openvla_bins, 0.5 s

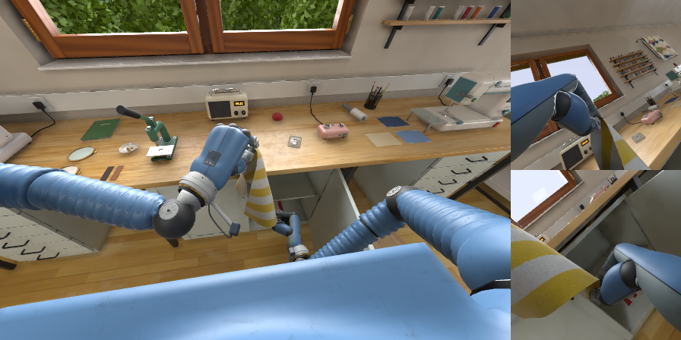R 71 230 874, -75 -23 62, 62 -58 54, 0, tips 27 60 198, 31 83 200, 11 72 101, -18 69 90. L -10 -75 561, 37 -19 91, -23 93 28, 0, tips 25 -62 198, 30 -84 201, 11 -72 102, -18 -69 90. Head -8 46. Camera 1414, 0 -69 -72

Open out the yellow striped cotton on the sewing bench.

172 86 96 158 156 95 0 128 128 128 128 128 128 128 128 128 128 128 128 91 138 136 128 125 125 0 128 128 128 128 128 128 128 128 128 128 128 128 128 128
